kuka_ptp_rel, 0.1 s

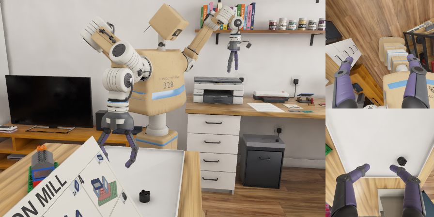R joints -9 123 -20 84 -58 29 72, 269 -675 103, 3 -10 -99, 94 34 -1, 47, tips 0 -32 146, 0 32 146. L joints 156 20 -120 96 -84 57 -117, 343 222 306, 0 0 -100, 0 -100 0, 126, tips 0 75 146, 0 -74 147. Torso joints 429. Base. Camera 731 -1225 437, -48 84 -24, 87 50 1

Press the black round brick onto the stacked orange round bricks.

R: PTP_REL {A1 -7.64, A2 1.37, A3 5.15, A4 -4.21, A5 1.34, A6 1.53, A7 3.24}
R: GRIP(47.2)
L: PTP_REL {A1 0.04, A2 0.03, A3 0.05, A4 0.07, A5 -0.01, A6 0.00, A7 0.06}
